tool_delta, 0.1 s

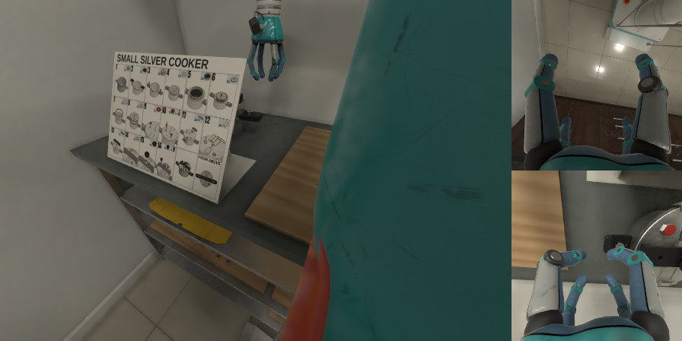R 31 87 564, 0 100 0, -38 0 93, 44, tips 0 -29 123, 29 0 123, 0 28 123, -29 0 123. L -345 151 -231, 0 100 0, 87 0 50, 126, tips 0 73 123, 73 0 123, 0 -73 123, -73 0 123. Base. Head -60 38. Camera 297, 0 62 79, 100 0 0

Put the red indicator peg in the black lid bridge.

R500500500t500500500i500500500m500500500r500500500 L500500500 B442500500 E501500
